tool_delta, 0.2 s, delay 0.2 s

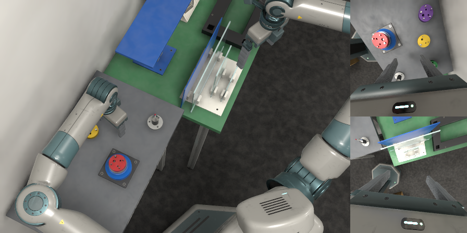R 314 1073 649, 0 100 0, 76 0 65, 128. L -150 1257 459, 1 100 -1, -76 1 65, 80. Base. Camera 1373, 5 93 37, 100 -5 0

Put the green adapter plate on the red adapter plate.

R500500500500500500500 L432588540498499476500 B500500500
